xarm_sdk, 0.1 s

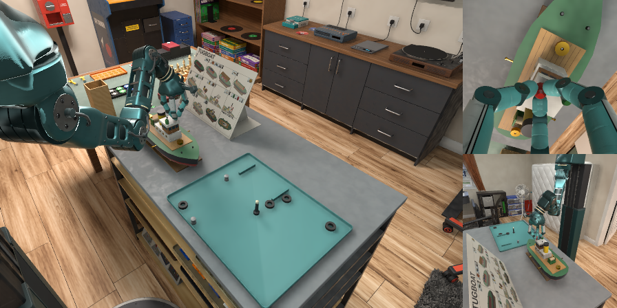R 512 317 1020, 0 0 -100, -99 11 0, 8, tips 0 -12 152, 11 7 152, -10 6 152. Base. Camera 42 -527 1586, 52 58 -63, 75 -67 0
arm.set_servo_cartesian([511.8, 316.6, 1020.0, -180.0, 0.0, -96.3])
arm.set_gripper_position(46)
arm.move_thumb(0.0, -11.8, 151.9)
arm.move_index(11.4, 6.6, 151.8)
arm.move_middle(-10.4, 6.0, 152.2)
base.move(0.0, 0.0, 0.0)

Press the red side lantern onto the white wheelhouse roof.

arm.set_servo_cartesian([511.8, 316.7, 1011.9, -180.0, 0.0, -96.3])
arm.set_gripper_position(0)
arm.move_thumb(0.0, -0.2, 145.9)
arm.move_index(-3.7, -1.9, 142.7)
arm.move_middle(5.6, -3.4, 142.2)
